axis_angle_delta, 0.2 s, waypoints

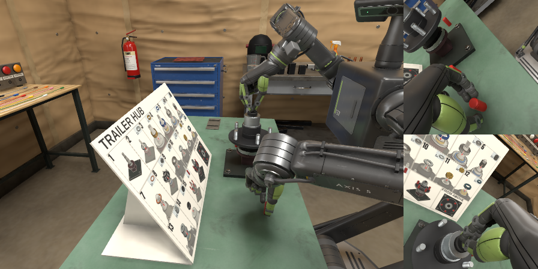R 391 84 204, 0 1 -100, 99 -12 0, 0, tips 15 42 124, 24 49 125, 7 49 125, -10 43 56, -22 42 51. L 350 306 33, 0 0 -100, -2 100 0, 26, tips 15 -26 124, 23 -67 125, 6 -67 125, -10 -40 66, -21 -39 60. Base. Camera 428 748 423, 16 -89 -43, -99 -17 -2

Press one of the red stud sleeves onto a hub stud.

right position: 0.0 0.0 -1.1; rotation: -0.71 0.69 0.10 0.6; gripper: 0.1; thumb: 0.1 1.0 -0.3; index: -0.1 -0.4 -0.2; middle: -0.1 -0.4 -0.2; ring: 0.0 0.0 0.0; little: 0.1 -0.1 0.1
left position: 0.0 0.0 0.0; rotation: 0.64 0.77 -0.01 0.6; gripper: 2.6; thumb: 0.0 0.1 -0.1; index: 0.0 0.0 0.0; middle: 0.0 0.0 0.0; little: 0.0 0.0 0.0
base: 0.0 0.0 0.0
